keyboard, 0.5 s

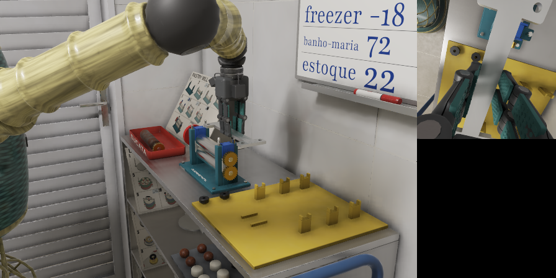R 61 325 1128, 0 100 -1, 91 0 42, 27. Base. Camera 546, -1 30 95, 100 2 0

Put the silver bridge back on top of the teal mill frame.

> a37 r10 w115 x11
